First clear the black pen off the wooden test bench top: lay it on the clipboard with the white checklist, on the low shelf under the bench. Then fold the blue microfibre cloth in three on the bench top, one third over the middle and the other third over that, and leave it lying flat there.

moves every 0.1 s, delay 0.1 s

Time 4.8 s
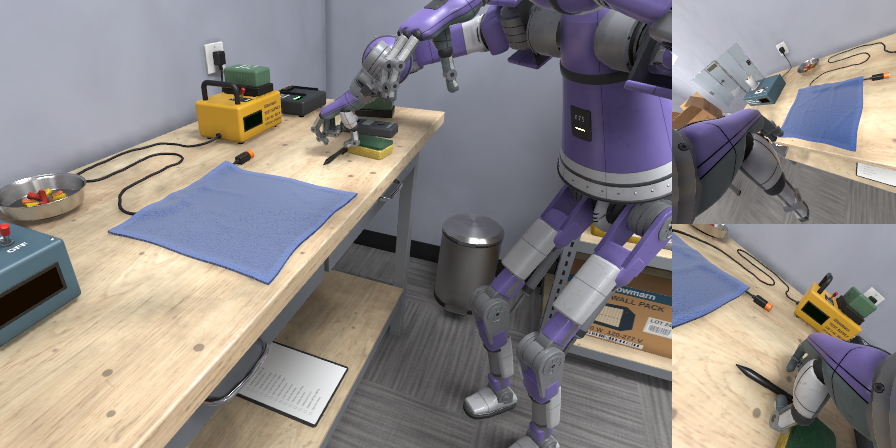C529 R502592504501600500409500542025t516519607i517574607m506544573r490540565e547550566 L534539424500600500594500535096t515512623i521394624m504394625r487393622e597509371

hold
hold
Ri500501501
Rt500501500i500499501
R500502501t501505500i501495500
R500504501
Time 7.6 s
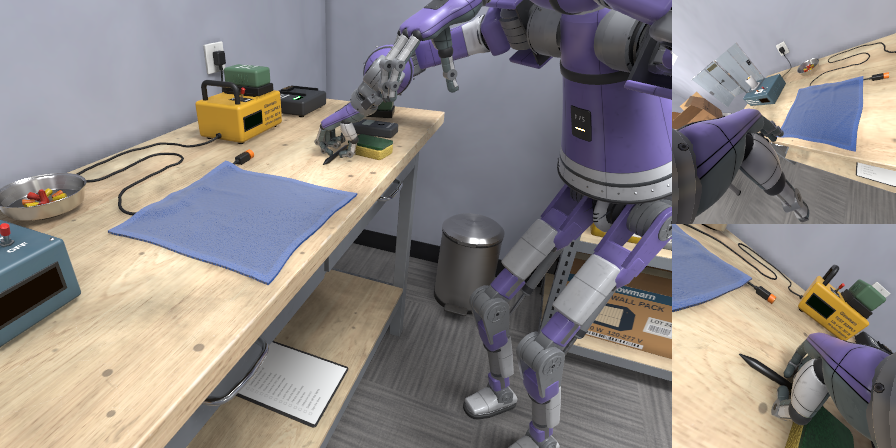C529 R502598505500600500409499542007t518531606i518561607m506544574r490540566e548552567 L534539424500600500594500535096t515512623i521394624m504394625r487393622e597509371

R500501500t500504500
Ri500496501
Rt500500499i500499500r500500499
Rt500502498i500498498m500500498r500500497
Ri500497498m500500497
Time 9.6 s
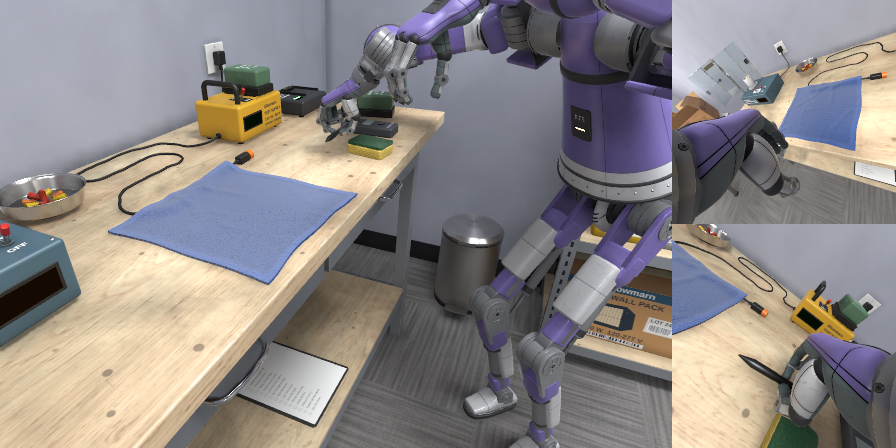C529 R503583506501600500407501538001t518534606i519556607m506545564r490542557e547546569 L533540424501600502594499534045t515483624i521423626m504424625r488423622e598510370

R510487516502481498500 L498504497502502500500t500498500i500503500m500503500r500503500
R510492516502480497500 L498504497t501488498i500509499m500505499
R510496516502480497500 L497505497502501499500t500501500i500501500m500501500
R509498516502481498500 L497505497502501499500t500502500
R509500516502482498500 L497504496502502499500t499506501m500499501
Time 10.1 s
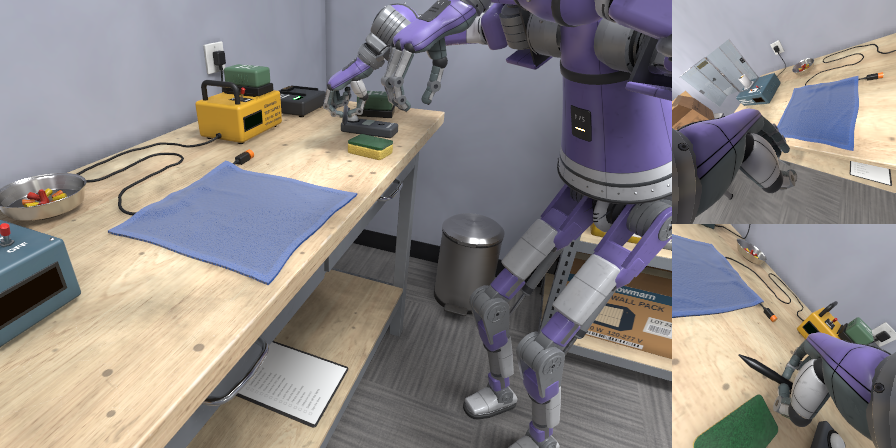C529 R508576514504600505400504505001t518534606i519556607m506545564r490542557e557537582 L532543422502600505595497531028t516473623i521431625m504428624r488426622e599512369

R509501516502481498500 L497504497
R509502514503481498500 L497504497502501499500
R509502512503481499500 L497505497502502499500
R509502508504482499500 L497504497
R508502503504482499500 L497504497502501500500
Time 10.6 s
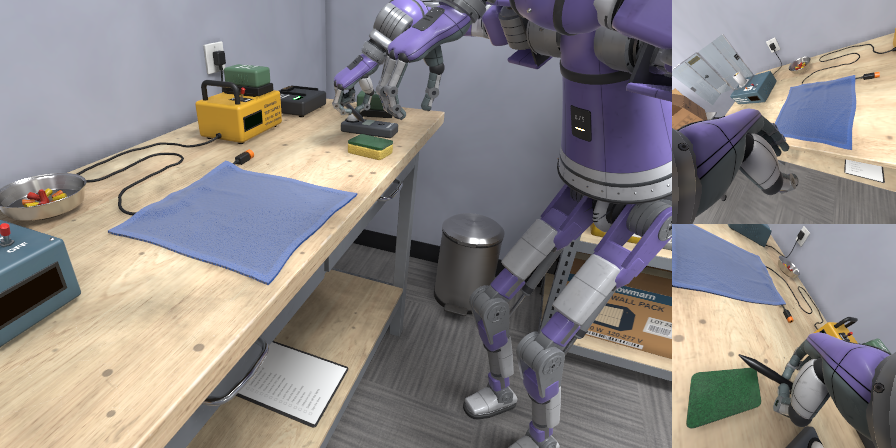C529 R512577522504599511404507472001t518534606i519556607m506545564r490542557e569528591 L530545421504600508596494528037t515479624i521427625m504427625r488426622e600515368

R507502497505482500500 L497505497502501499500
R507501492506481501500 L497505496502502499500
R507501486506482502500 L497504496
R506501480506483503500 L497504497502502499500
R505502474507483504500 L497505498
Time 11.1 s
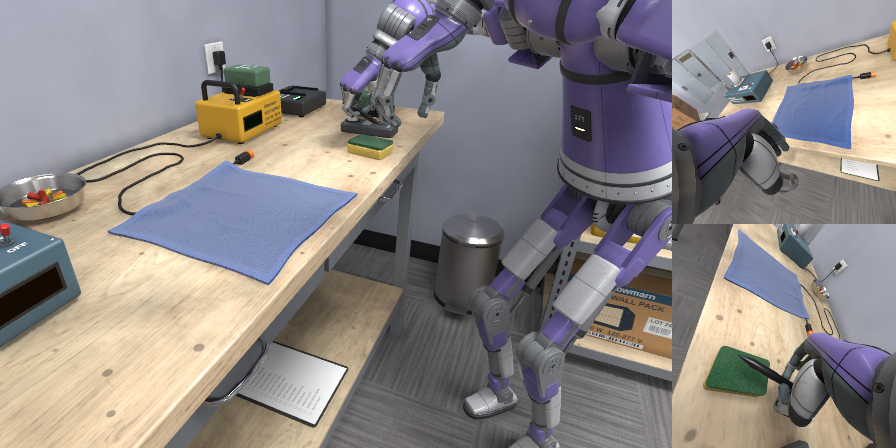C529 R517578519496598522420510441001t518534606i519556607m506545564r490542557e568529591 L529547419505599511596492525037t515479624i521427625m504427625r488426622e601517367

R504502467507483505500 L497505497502501499500
R503502459508484506500 L497505496502501499500
R502501453508484507500e461525463 L497504496502502499500
R502501447508485508500 L497504497
R501501443507486509500 L497504497502501500500
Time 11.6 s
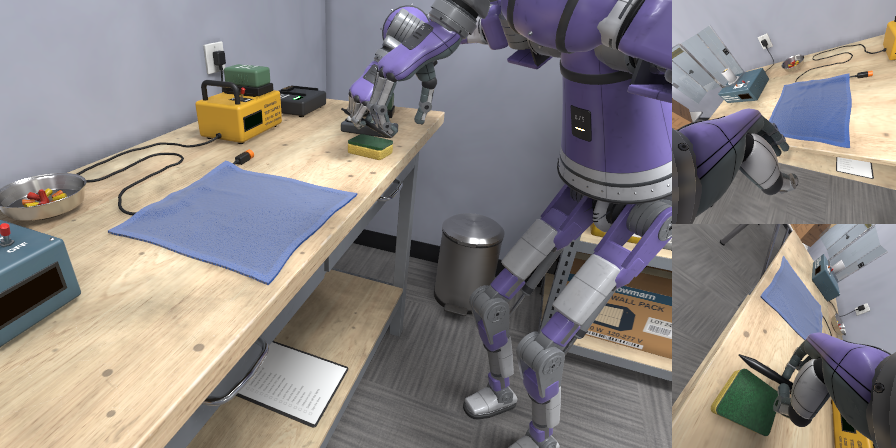C529 R518578503481593531437512423001t518534606i519556607m506545564r490542557e555539580 L528549418507599514597490522037t515479624i521427625m504427625r488426622e602519366

R500501442507488509500 L497505496502502499500
R499501442506489509500e468508441 L497505496502502499500
R500502442506490509500e470493442 L496504497
R502505443505491508500e474481442 L497504497502501499500
R505510444506493507500e478477441 L497504497502502499500
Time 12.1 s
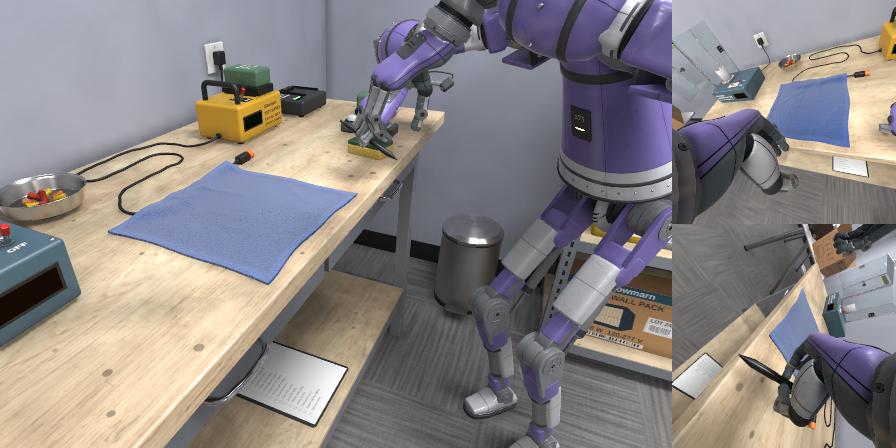C529 R517579473459584535453514413001t518534606i519556607m506545564r490542557e537545551 L526551416509598517597488520037t515479624i521427625m504427625r488426622e602520366

R509515445506494505500e484477437 L497504496
R515523450507496502500e491480436 L497505496501501499500
R520529456508498500500e498491438 L497505497502502499500
R524535464508501497500 L497504497502502499500
R527540472508504494500 L497504497502502499500
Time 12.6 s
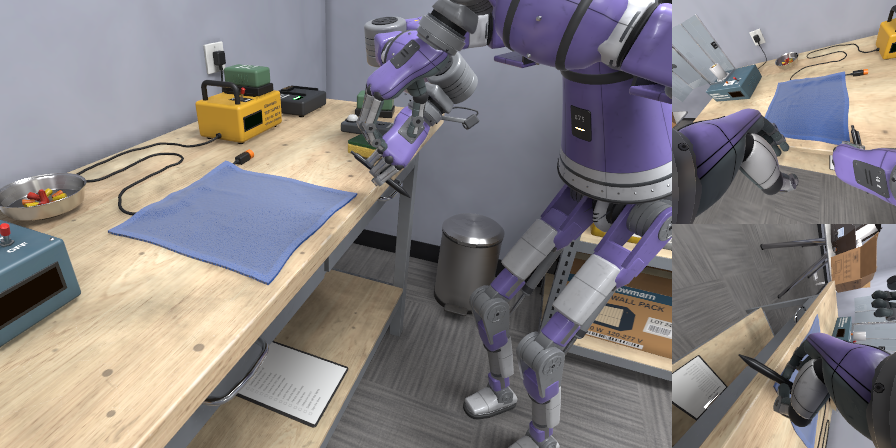C529 R522588447450576542460523411001t518534606i519556607m506545564r490542557e530535518 L524554415511597519598486516037t515479624i521427625m504427625r488426622e602522365

R531544480508506491500 L496504497
R532545487507508490500 L496504497501501499500
R532546493506509489500 L496504496501502499500
R531545498506510488500 L497503496
R532546501506512487500 L496503496501502500500
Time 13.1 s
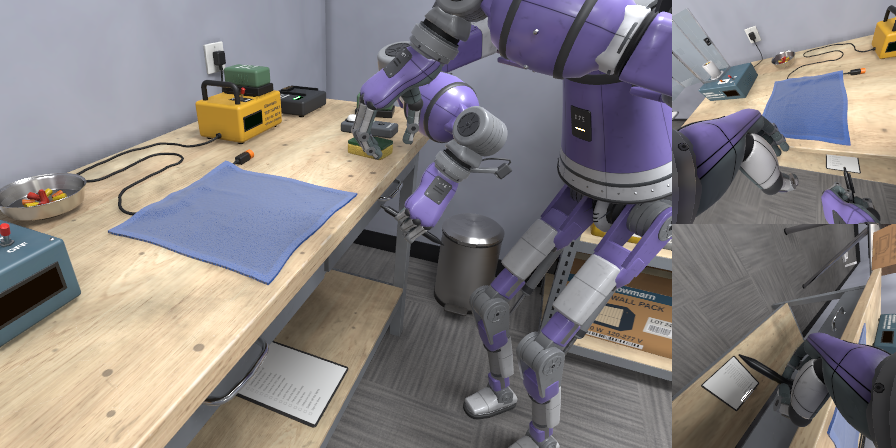C529 R538610438467575557455541421001t518534606i519556607m506545564r490542557e537547498 L523556413514597521598483513037t515479624i521427625m504427625r488426622e602523366

R532545504505513487500e519533490 L496502496501502500500
R531544507504513487500e519533496 L496501496501503500500
R531544510504513487500 L497501496
R529542510503514488500 L497501496500502499500
R528542511503514488500 L497502495500502499500
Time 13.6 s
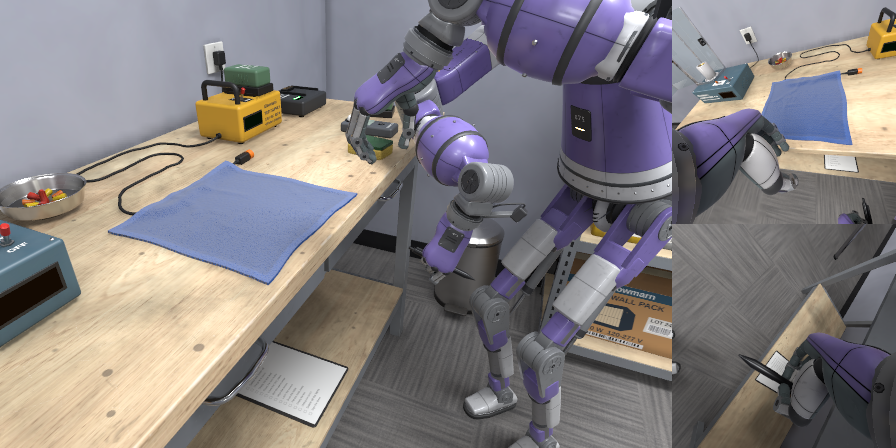C529 R556633441499573569450559437001t518534606i519556607m506545564r490542557e547563493 L521557411515596522598483509037t515479624i521427625m504427625r488426622e602524366

R527541513503515488500 L496501495501503499500
R526539514502514488500 L496501496
R523533512501513490500e517524511 L497501497501502500500
R518527511501510492500e515521510 L498501498
R513519508501507495500e510514507 L499501498500501500500
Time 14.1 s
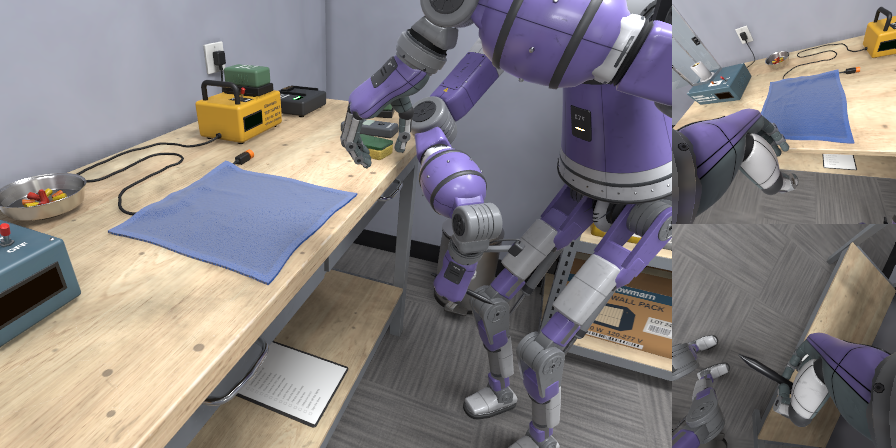C529 R571653447531566568450572453001t518534606i519556607m506545564r490542557e556576495 L519557409517596523598482505037t515479624i521427625m504427625r488426622e601525366

R509512505500505497500e506508505 L499500498500501499500
R504505502
L500500500
R500500500500500500500
hold
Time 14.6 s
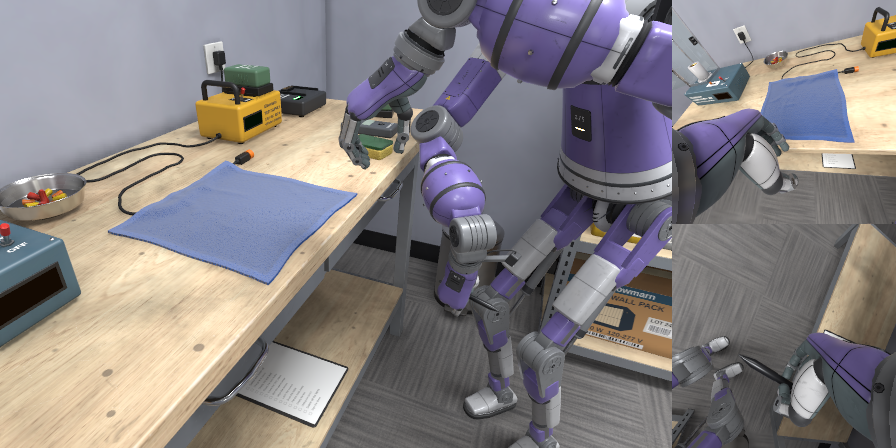C529 R575659449540564566450575457001t518534606i519556607m506545564r490542557e559580498 L519557408518596523598481503037t515479624i521427625m504427625r488426622e601525366

hold
Re507507503
Re514514506
Re518517507
Re518516505
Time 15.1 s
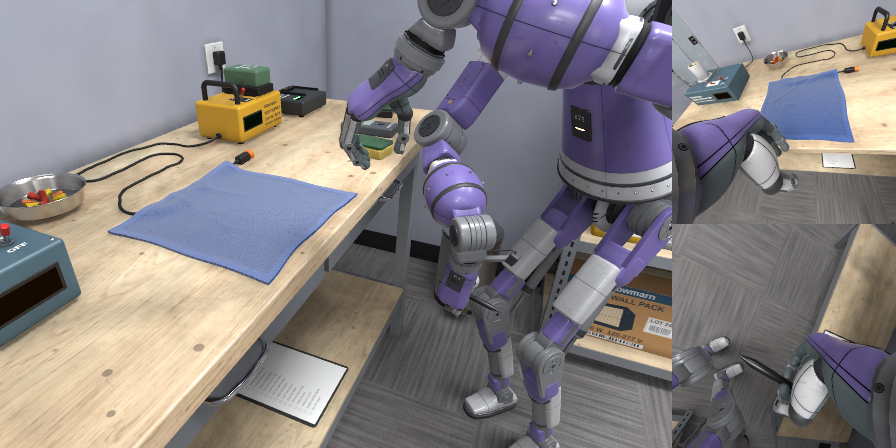C529 R575658449540564566450576457001t518534606i519556607m506545564r490542557e562583499 L519558408518596523598481503037t515479624i521427625m504427625r488426622e601525366

Re515511503
hold
hold
R500501500
hold
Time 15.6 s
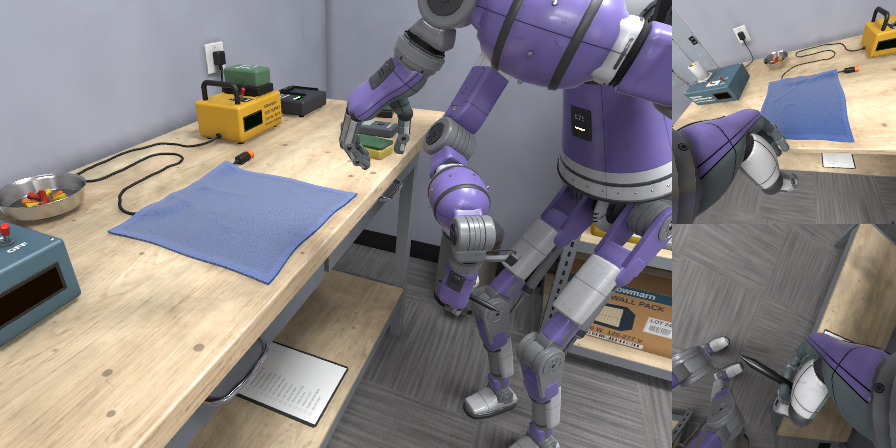C529 R575659449540564566450575457001t518534606i519556607m506545564r490542557e567587500 L519558408518596523598481503037t515479624i521427625m504427625r488426622e601525366

hold
R500501500t501503499 L500501500
R501504500e497502500 L500504500e499505500
R501507501e493505500 L500509500e498513500
R501511501500500499500e490508500 L500512500e497521500
R500514500e490511499 L499514500e496524500
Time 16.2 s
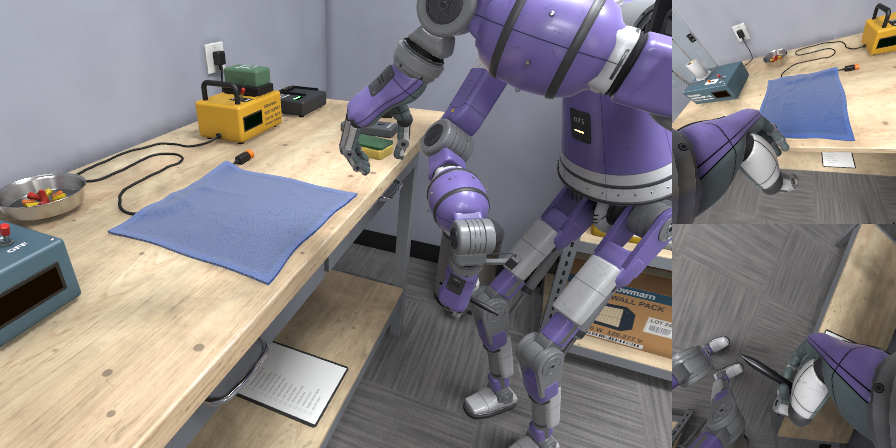C529 R576661450540564566450576457002t518534606i519556607m506545564r490542557e566588500 L519560408518596523598481503037t515479624i521427625m504427625r488426622e600527366

R501518500e491516498 L500518500e496527499
R500520500e492518499 L500521500e496530499
R500523500e493518498 L500524500e497531499
R500527500e494518496 L500527500e497531499
R500525500e495519497 L500525500e498529499
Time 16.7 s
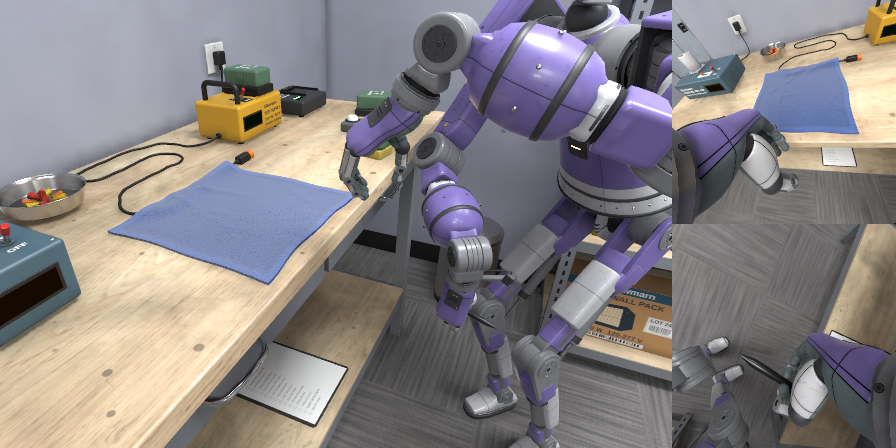C529 R576672450540563566451576457002t518534606i519556607m506545564r490542557e562596499 L519571408518596523598481503037t515479624i521427625m504427625r488426622e599542366

R499521500e495519498 L500521500e497527499
R500520500e495519499 L500519500e497525500
R500520500e495519499 L500520500e497525500
R500521500e496519498 L500521500e497525499
R500521500e496519499 L500521500e497524499
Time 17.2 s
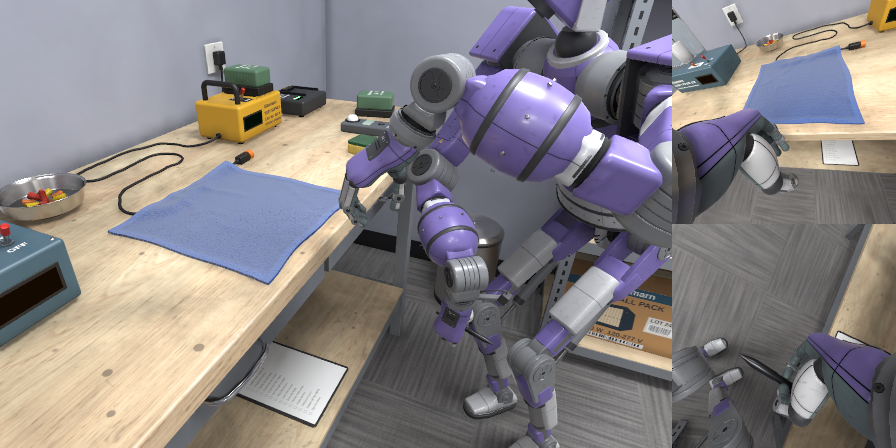C529 R576683450540563566451576457002t518534607i519556607m506545564r490542557e560606498 L519583408518596523598481503037t515479624i521427625m504427625r488426622e598556366

R499521500e496519498 L500521500e497524499
R499520500e496518498 L500520500e497524499
R500521500e496519499 L500521500e497524499
R500520500e496519499 L500520500e497523499
R500519500e496519499 L500520500e497523499
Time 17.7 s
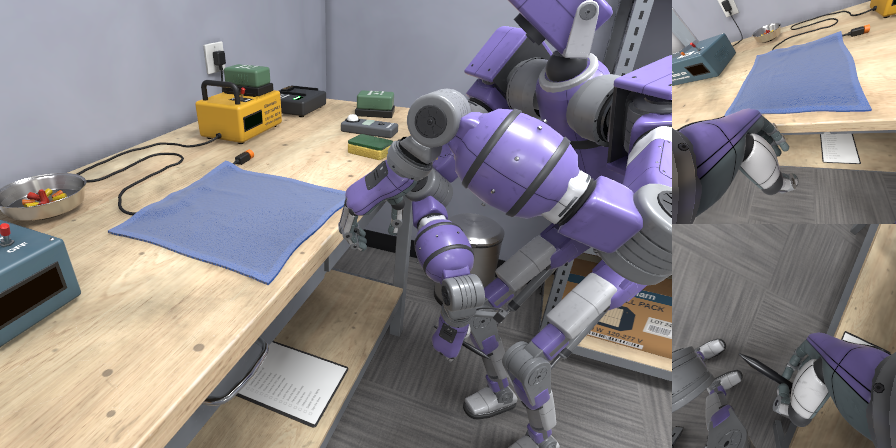C529 R576694450540563566451576457002t518534607i519556607m506545564r490542557e558616498 L519594408518596523598481503037t515479624i521427625m504427625r488426622e597569365

R500520500e496520499 L500521500e497524499
R500520500e495520498 L500520500e497524499
R499521500e495520498 L500520500e497524499
R500522500e495521499 L500522500e496525499
R500522500e495521498 L499523499e497525499
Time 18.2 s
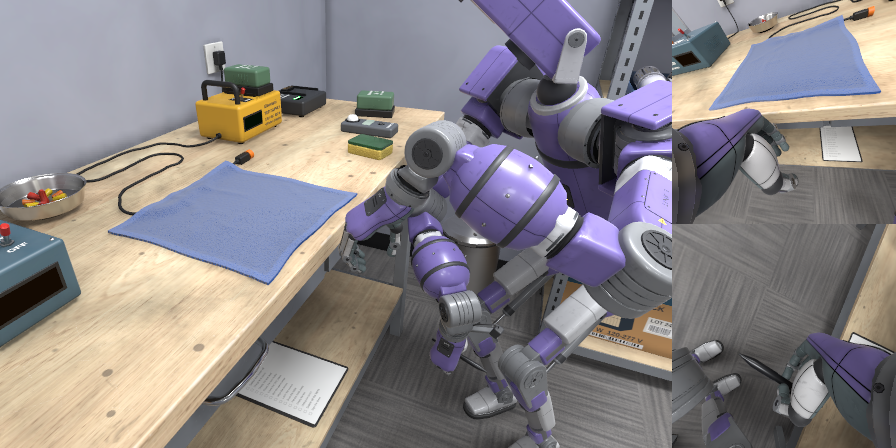C529 R576705450540563566451576457002t518534607i519556607m506545564r490542557e555626497 L519604408518596523598481503037t515479624i521427625m504427625r488426622e595581364

R500522500e495522498 L500523500500500499500e496526499
R499521500e494522499 L500521500e496526498
R500521500e494523499 L500520501e496526498
R500522500e494523498 L500522500e497527498
R500521500e494522498 L500522500e497526498
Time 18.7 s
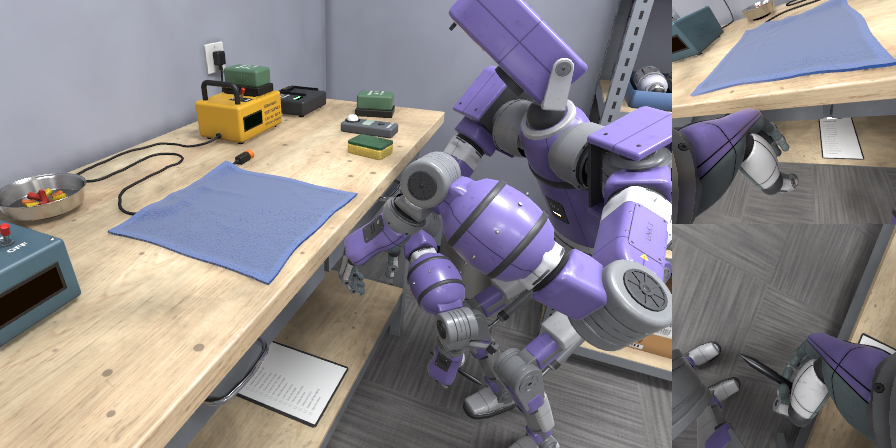C529 R576717450540563566451576457002t518534607i519556607m506545564r490542557e552639497 L519617408518596523598480503037t515479624i521427625m504427625r488426622e593597363

R500521500e493522499 L500522500e496526497
R500521500e493523499 L499521500e496526497
R500520500e493523499 L499519500e495526497
R500521500e493524498 L500520500e495527497
R499520499e492523498 L500520500e495527497
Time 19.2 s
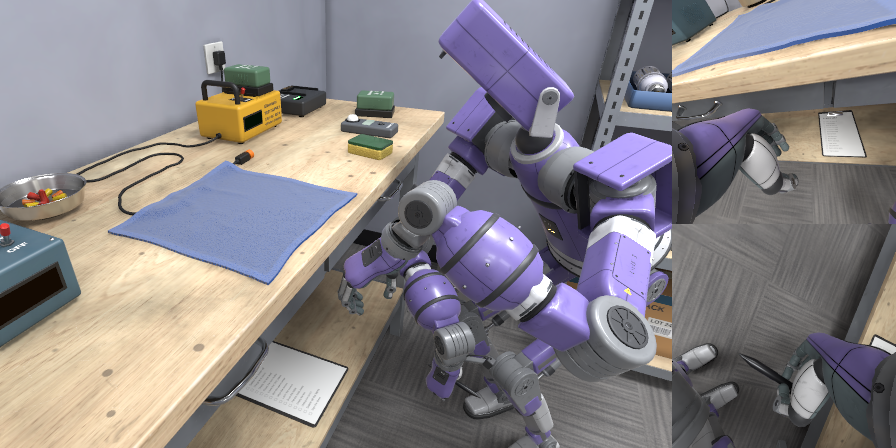C529 R576727450540563566451576457002t518534607i519556607m506545564r490542557e549649496 L519626408518596523598480503037t515479624i521427625m504427625r488426622e591608362

R499521500e492523498 L500521499e496527497
R500521500e492524498 L500521500e495527497
R500522500e492524498 L500522500e495527497
R499522500e492524497 L500522500e495528498
R499521500e492523498 L500521500e495528498
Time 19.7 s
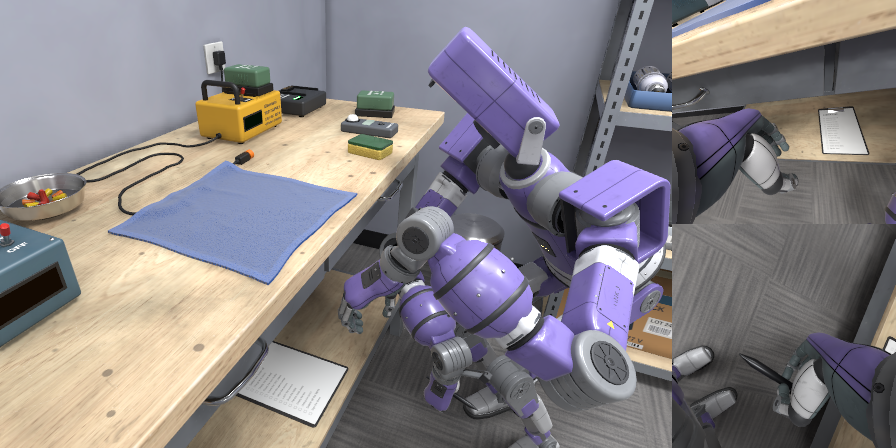C529 R575738450540563566451576457002t518534607i519556607m506545564r490542557e545661495 L519637408518596523598480503037t515479624i521427625m504427625r488426622e589622361

R500520500e492522497 L500520500500500500500e495527498
R500520500e492521497 L500518501e495526498
R500518500e491520497 L500517500e494524498
R499514499e490518497 L500514500e494522498
R499511500e492513497 L501511500e495518499
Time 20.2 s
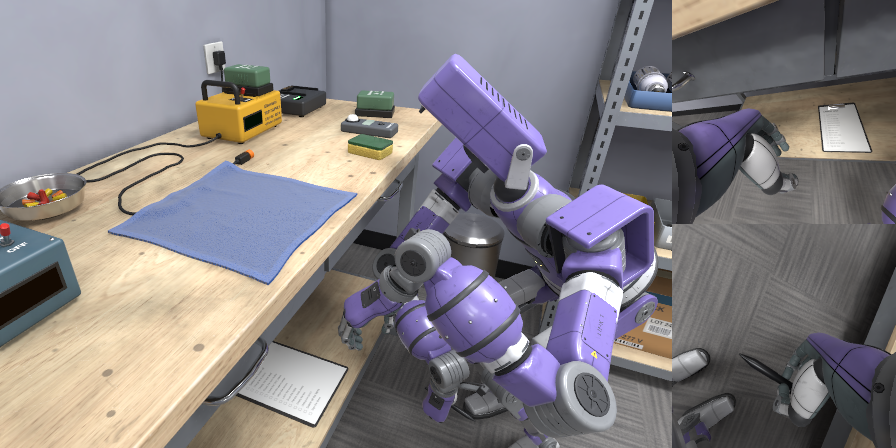C529 R575748449540563566451576457002t518534607i519556607m506545564r490542557e541672494 L519647408518596523598481503037t515479624i521427625m504427625r488426622e586635360

R500507500e495506497 L501506500500500501500e497512500
R500504500500500501500e498501497 L501503501e499507501
Re499499498
R500501500500500500500
hold
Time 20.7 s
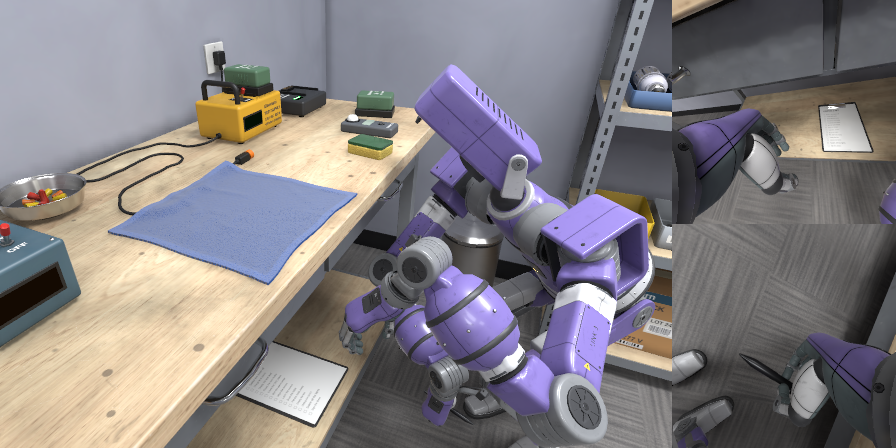C529 R575750449540564566450575457002t518534607i519556607m506545564r490542557e538675493 L519649408517596523598482504037t515479624i521427625m504427625r488426622e584641360

hold
R500500500
R497500496499501501500
R489501489497503502500e502502501
R477501481494505503500e503503503
R463502475491507505500e502504506
R448501473489509508500e500503509
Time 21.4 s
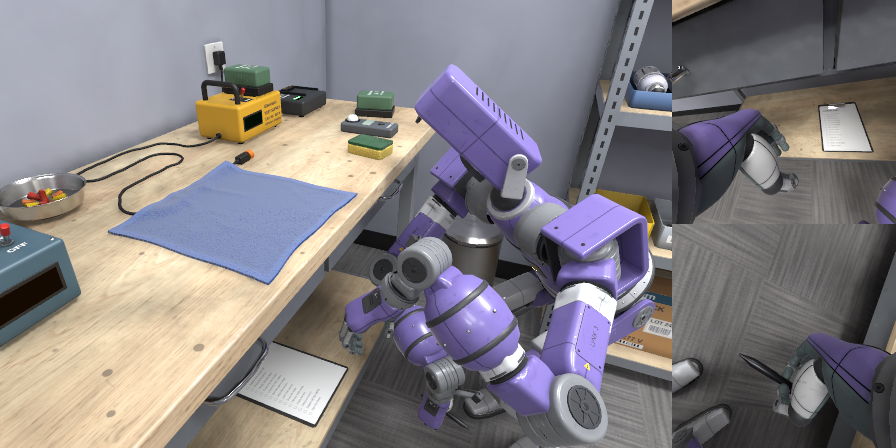C529 R571751445541567562447573456002t518534607i519556607m506545564r490542557e538675493 L519649408517596523598482503037t515479624i521427625m504427625r488426622e584641360

R432501477487510510500e499504515
R418501487486509511500e497504522
R407501500485509512500e496504529
R402500514485509513500e496505535
R401499529486508513500e498504539
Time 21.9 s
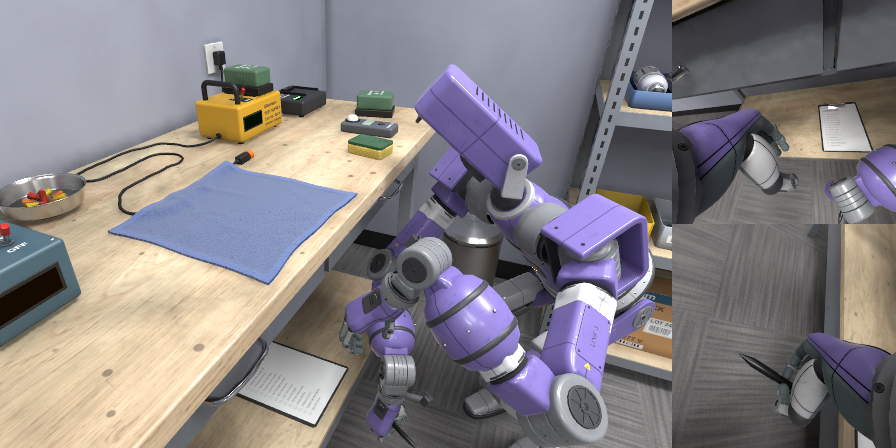C529 R535752435537585538430552452002t518534607i519556607m506545564r490542557e537677501 L519649408517596523598482503037t515479624i521427625m504427625r488426622e584641360

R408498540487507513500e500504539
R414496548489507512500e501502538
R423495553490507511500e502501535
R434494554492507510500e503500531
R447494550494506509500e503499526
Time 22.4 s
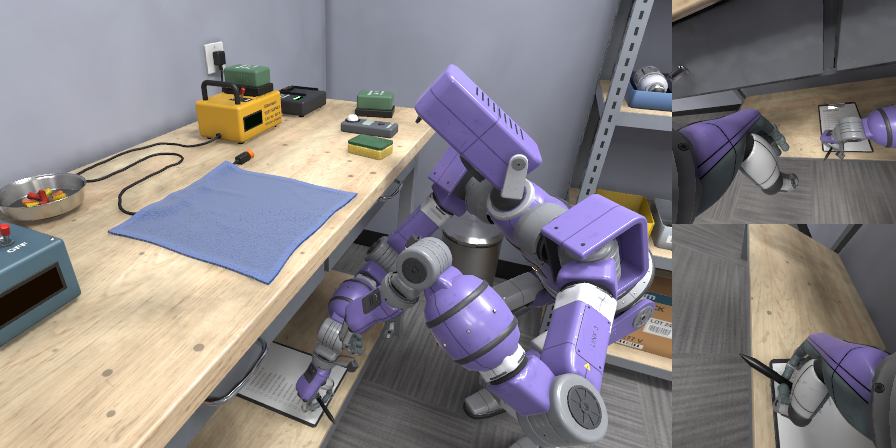C529 R488751453522596515415527454002t518534607i519556607m506545564r490542557e537678520 L519650408517596523598482503037t515479624i521427625m504427625r488426622e584641360

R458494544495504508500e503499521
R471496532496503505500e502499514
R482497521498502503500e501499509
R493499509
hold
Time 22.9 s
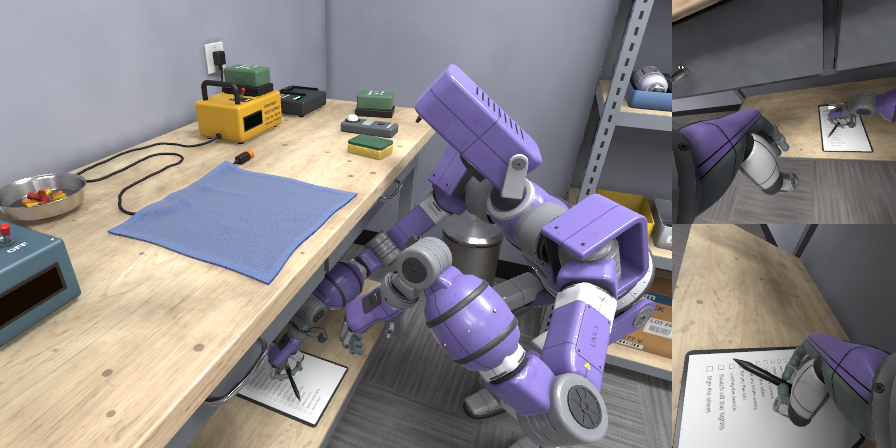C529 R468748473512599505410514459002t518534607i519556607m506545564r490542557e538678529 L519650408517596523598482503037t515479624i521427625m504427625r488426622e584641360

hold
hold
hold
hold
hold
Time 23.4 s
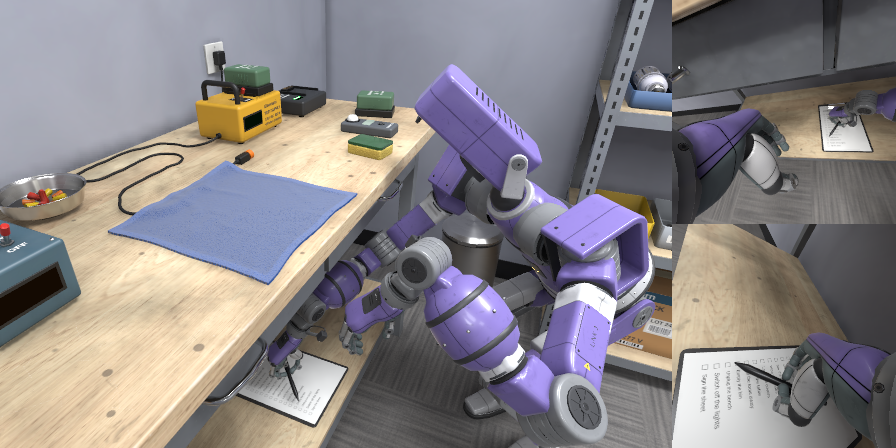C529 R468748473512599506410513459002t518534607i519556607m506545564r490542557e538678530 L519649408517596523598482503037t515479624i521427625m504427625r488426622e584641360

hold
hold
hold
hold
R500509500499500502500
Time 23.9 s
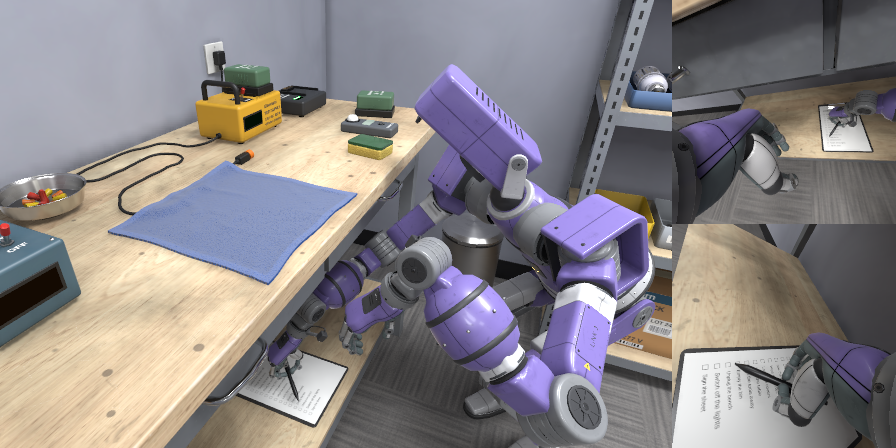C529 R468748473512599506410513459002t518534607i519556607m506545564r490542557e538678529 L519650408517596523598482503037t515479624i521427625m504427625r488426622e584641360

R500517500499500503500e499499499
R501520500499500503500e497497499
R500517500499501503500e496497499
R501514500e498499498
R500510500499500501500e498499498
